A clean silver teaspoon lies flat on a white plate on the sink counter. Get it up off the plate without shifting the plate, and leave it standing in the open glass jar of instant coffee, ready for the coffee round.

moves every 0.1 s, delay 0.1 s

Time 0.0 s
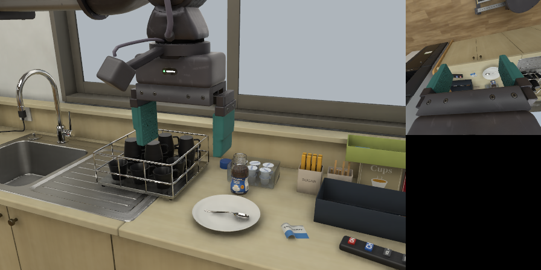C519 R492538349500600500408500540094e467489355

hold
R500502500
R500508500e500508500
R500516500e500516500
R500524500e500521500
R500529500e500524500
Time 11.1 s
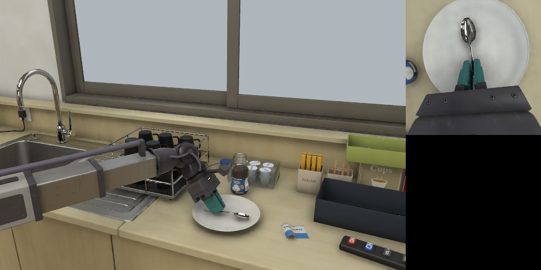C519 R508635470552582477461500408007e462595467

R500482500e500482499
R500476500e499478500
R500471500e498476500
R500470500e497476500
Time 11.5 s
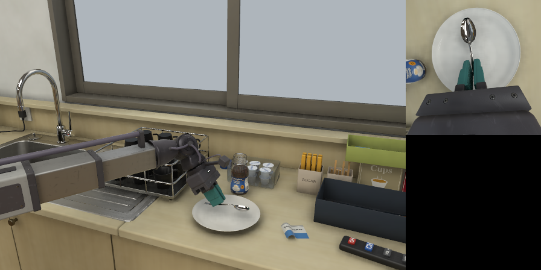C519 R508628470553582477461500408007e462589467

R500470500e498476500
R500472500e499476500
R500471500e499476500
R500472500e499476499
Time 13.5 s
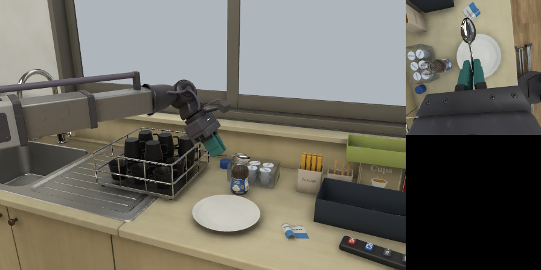C519 R509590471553582479458504409007e462550467

R506500516521516494500
R508500518525518494500
R508499520526519495500
R508498520528520496500
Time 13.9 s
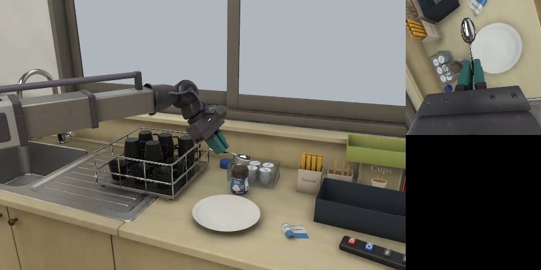C519 R511590477556582492441532426007e463550468

R508497520528520496500
R508496519528521497500
R508496519528521499500
R507495518528520500500
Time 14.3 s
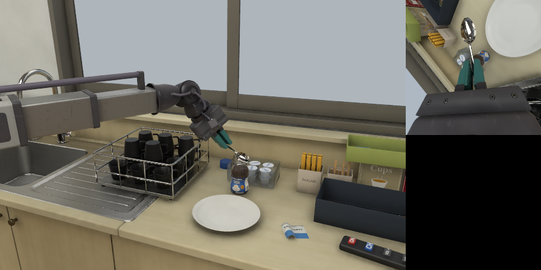C519 R514589485559580506427557464007e464550468

R508494518529520500500
R508493517528519501500
R508493517528519502500
R507492516528519503500
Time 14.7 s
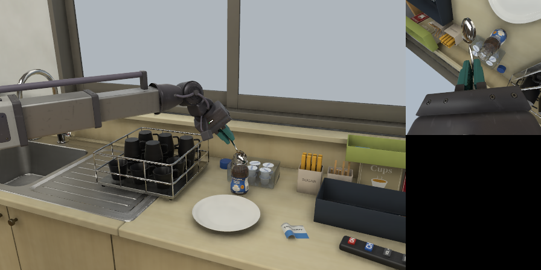C519 R518587493562575520422562509007e466550469

R507491516529519504500
R507491516529518505500
R508490515529518505500
R508489514529518506500
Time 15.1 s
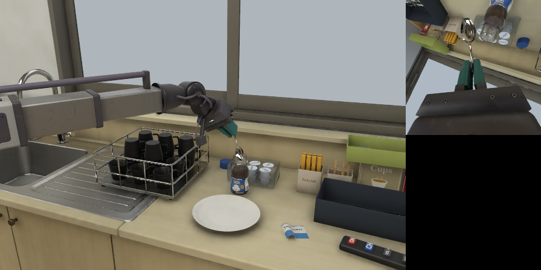C519 R521584499565569532427545552007e468550470

R508489513529517506500
R508490512526515506500
R507491510522512506500
R506493507517509504500
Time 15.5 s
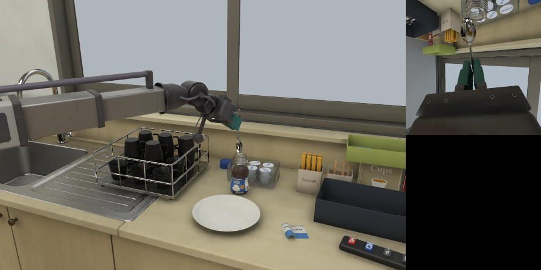C519 R524580504568560542440513579007e469550470

R504495504511506503500
hold
hold
hold
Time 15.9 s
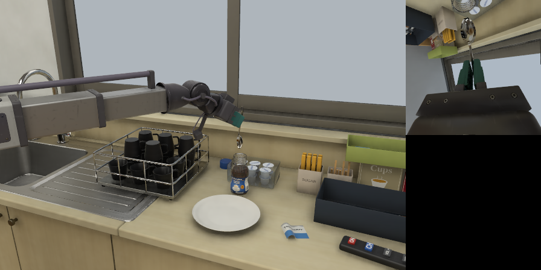C519 R525578506569557544446500584007e471550471

R500502500
R500508500e500508500
R500517500e501516500
R500525500e501522500
R500530500e502525501
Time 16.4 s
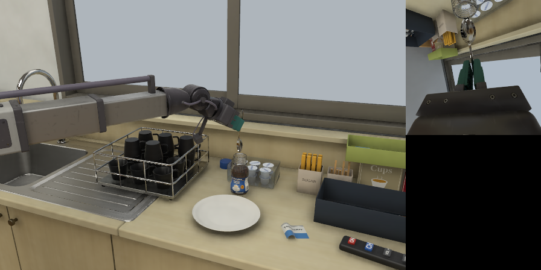C519 R525582506569557544446500584007e471553471

R500530500e502524501
R500528500501500499500e501524501
R500524500e500524499
R500516500e499519499
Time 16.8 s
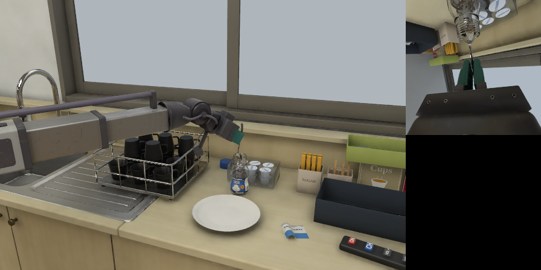C519 R525593506568558544446500584007e471563471

hold
R500501500
hold
hold
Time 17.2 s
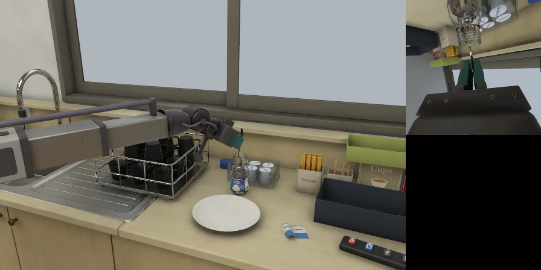C519 R525596506569557545446500584007e471568471

hold
hold
R501502501499500501500
R503505502498500503500
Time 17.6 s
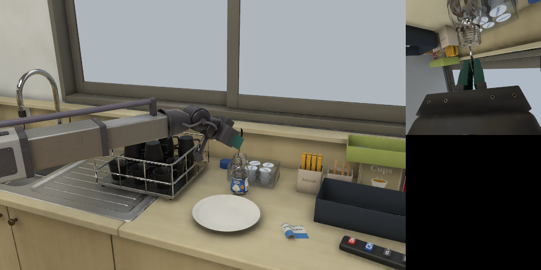C519 R525596506569557545446500584007e471568471

R505509503497500506500
R506511503496500507500
R506512504495500507500
R506511504495500507500
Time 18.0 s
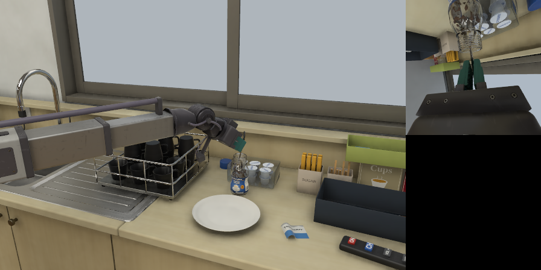C519 R527599507564564542446500584007e474568473

R504509503496500506500
R503506502498500504500
hold
hold
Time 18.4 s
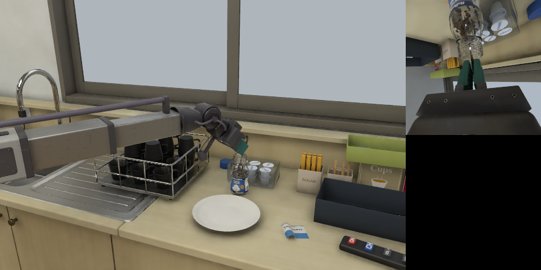C519 R529603508560570539446500584007e479568476

hold
hold
R500500500500500500514
R500500500500500500512
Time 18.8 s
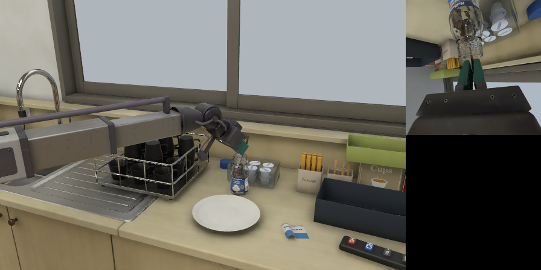C519 R529603508559570539446500584007e479568476

hold
hold
hold
hold
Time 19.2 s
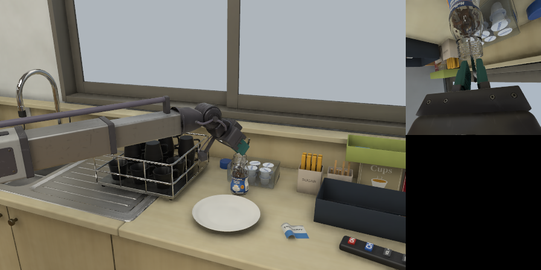C519 R529603508559570539446500584019e479568476

R499500499500500499500
R493497496501500498500
R486494491502500496510
R476490484504500494500
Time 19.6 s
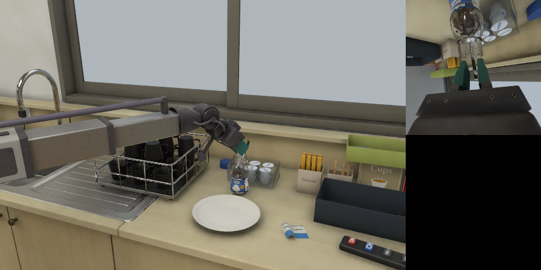C519 R527602507561569539446500584019e478568475

R469489479505500492530
R463489476505500492500
R462490475504500494540
R464493476503500496500
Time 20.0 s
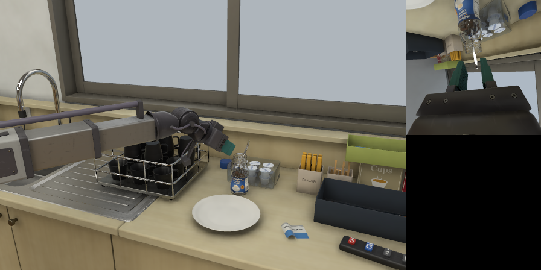C519 R514598499567560543446500584033e463569466

R469495479
R479498486500500499500
R487499492
hold
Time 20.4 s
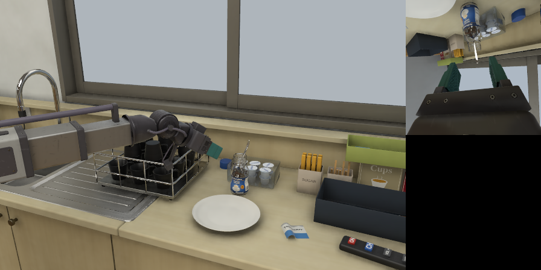C519 R503596491569557544446500584060e449568457

R498501499
hold
hold
hold
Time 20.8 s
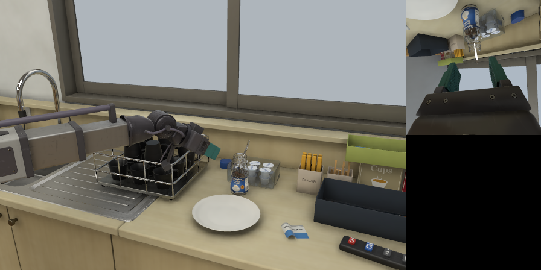C519 R502596491569557544446500584060e448568456

hold
hold
hold
hold
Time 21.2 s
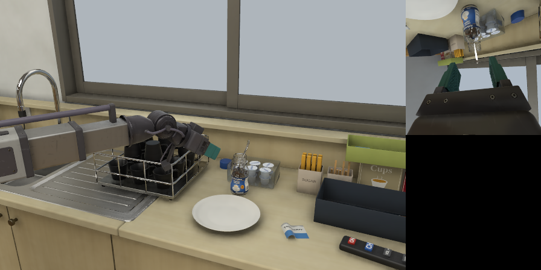C519 R502596491569558544446500584060e448568456

hold
hold
hold
hold
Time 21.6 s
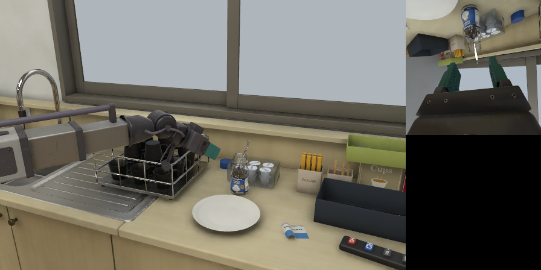C519 R502596491569558544446500584060e448568456

hold
hold
hold
hold
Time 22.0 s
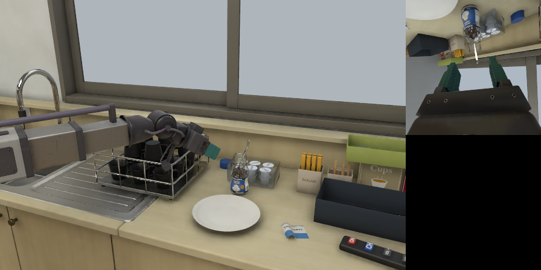C519 R502596491569558544446500584060e448568456

hold
hold
hold
hold
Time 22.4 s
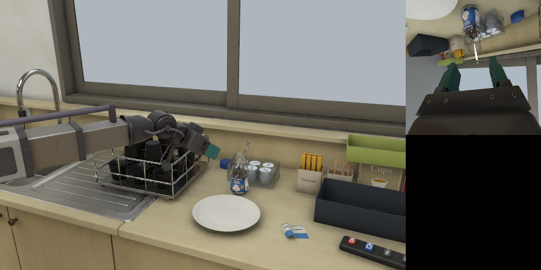C519 R502596491569558544446500584060e448568456

done
